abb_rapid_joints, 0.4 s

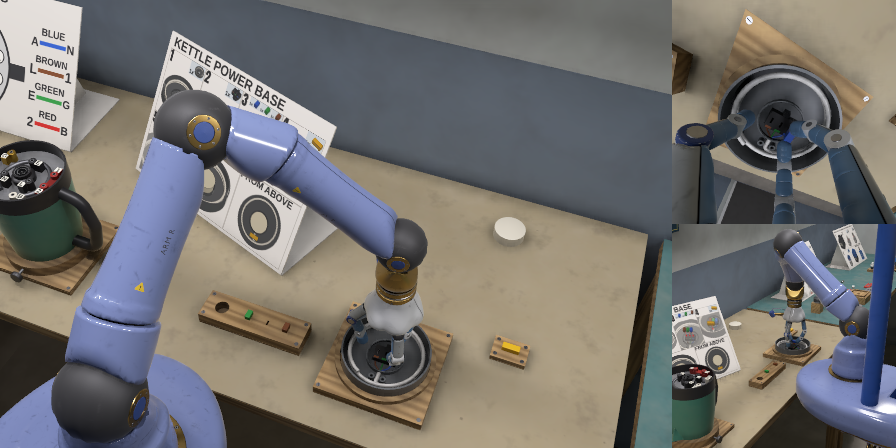R joints -8 46 -52 111 49 48 13, 426 -232 61, 0 0 -100, 10 -100 0, 36, tips 0 -45 147, 14 8 147, -14 9 147. Torso joints 528. Base. Camera -231 -458 1117, 60 30 -74, 45 -89 1
MoveAbsJ [-7.5,45.5,-52.2,111.2,48.8,48.4,12.9], vmax, fine, tool0;
g_MoveTo 36.2;
Set_thumb [0.0,-45.1,146.7];
Set_index [14.2,8.1,147.2];
Set_middle [-14.4,8.7,147.4];
Set_torso [528.1];
Set_base [0.0,0.0,0.0];

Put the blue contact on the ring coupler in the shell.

MoveAbsJ [-7.4,45.8,-51.9,111.2,49.0,48.2,12.9], vmax, fine, tool0;
g_MoveTo 20.9;
Set_thumb [0.0,-44.6,146.7];
Set_index [10.6,8.2,146.0];
Set_middle [-10.4,8.3,145.9];
